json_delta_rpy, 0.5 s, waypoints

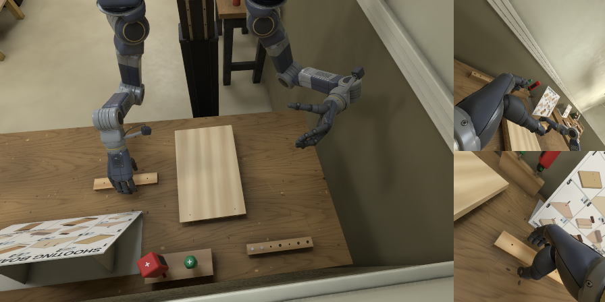R 463 -272 32, 0 0 -100, 100 1 0, 65, tips 15 7 124, 21 86 125, 4 87 125, -13 88 122, -28 90 109. L 443 250 281, 0 -100 0, -100 0 0, 96, tips 15 12 123, 21 -106 124, 4 -106 126, -12 -106 122, -28 -105 102. Base. Camera 790 1 819, -45 7 -89, 12 99 2

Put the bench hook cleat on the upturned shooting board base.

{"right": {"position": {"x": 0.6, "y": -0.4, "z": -11.5}, "rotation": {"roll": -0.1, "pitch": -0.1, "yaw": 0.1}, "grip": 0.68, "thumb": {"thumb_x": 0.1, "thumb_y": 0.1, "thumb_z": 0.0}, "index": {"index_x": 0.0, "index_y": 0.2, "index_z": 0.0}, "middle": {"middle_x": 0.0, "middle_y": -0.2, "middle_z": 0.1}, "ring": {"ring_x": 0.0, "ring_y": -0.2, "ring_z": 0.0}, "little": {"little_x": 0.2, "little_y": 0.2, "little_z": -0.2}}, "left": {"position": {"x": 0.2, "y": 0.0, "z": 0.0}, "thumb": {"thumb_x": 0.1, "thumb_y": -0.5, "thumb_z": 0.5}, "index": {"index_x": 0.0, "index_y": -0.1, "index_z": 0.1}, "middle": {"middle_x": 0.0, "middle_y": -0.2, "middle_z": 0.0}, "ring": {"ring_x": 0.0, "ring_y": -0.2, "ring_z": 0.0}, "little": {"little_x": 0.1, "little_y": -0.3, "little_z": 0.1}}}
